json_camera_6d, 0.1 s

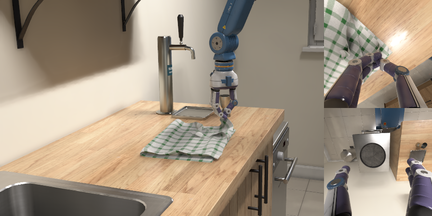R 375 -466 1904, 4 97 23, -40 23 -89, 126, tips 0 -75 146, 12 74 147, -12 74 147. L 201 22 1470, 3 97 24, 95 -10 29, 0, tips 0 2 144, 12 1 145, -12 -2 146. Camera 1340, -4 -97 -23
{"right": {"position": [0.375, -0.466, 1.904], "rotation": [0.914, 0.060, -0.402, -0.405, 0.228, -0.885], "gripper": 0.126, "thumb": [0.000, -0.075, 0.146], "index": [0.012, 0.074, 0.147], "middle": [-0.012, 0.074, 0.147]}, "left": {"position": [0.201, 0.022, 1.470], "rotation": [-0.306, -0.218, 0.927, 0.951, -0.100, 0.291], "gripper": 0.000, "thumb": [0.000, 0.002, 0.144], "index": [0.012, 0.001, 0.145], "middle": [-0.012, -0.002, 0.146]}}

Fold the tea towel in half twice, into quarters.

{"right": {"position": [0.375, -0.466, 1.904], "rotation": [0.913, 0.060, -0.402, -0.405, 0.228, -0.885], "gripper": 0.126, "thumb": [0.000, -0.075, 0.146], "index": [0.012, 0.074, 0.147], "middle": [-0.012, 0.074, 0.147]}, "left": {"position": [0.199, 0.021, 1.469], "rotation": [-0.304, -0.214, 0.928, 0.952, -0.104, 0.288], "gripper": 0.000, "thumb": [0.000, -0.019, 0.132], "index": [0.012, 0.015, 0.137], "middle": [-0.012, 0.016, 0.136]}}
